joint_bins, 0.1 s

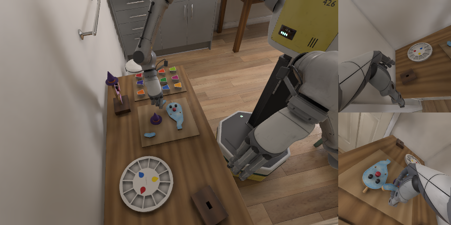R joints 100 41 -145 74 -151 -33 -110, 660 -236 50, 1 0 -100, 32 95 0, 6, tips 17 36 122, 18 67 123, 7 48 69, -11 46 60. L joints 42 31 -14 122 30 -116 40, 631 239 277, 0 0 -100, -100 0 0, 104, tips 9 10 133, 25 -112 135, 6 -113 135, -11 -113 131. Torso joints 744. Camera 886 307 689, -29 -57 -77, -85 52 -7

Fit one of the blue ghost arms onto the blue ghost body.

130 128 129 136 129 134 124 0 128 128 128 128 128 128 128 128 128 128 128 128 128 128 128 128 128 128 128 255 128 128 128 128 128 128 128 128 128 128 128 128 128
